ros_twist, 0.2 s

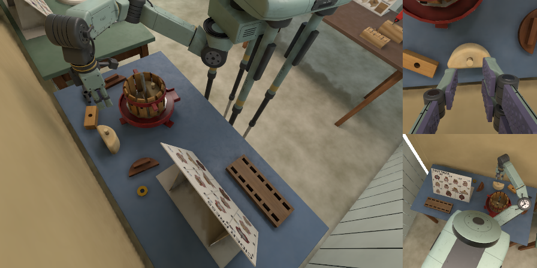R 718 71 270, -1 1 -100, -7 100 1, 28. Base. Camera 695 585 840, -33 -39 -86, -87 48 12

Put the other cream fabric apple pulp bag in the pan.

twist: {linear: {x: 0.129, y: 0.003, z: -0.235}, angular: {x: -0.03, y: -0.01, z: 0.22}}
gripper: {position: 0.040}
cmd_vel: {linear: {x: 0.000, y: 0.000}, angular: {z: 0.00}}
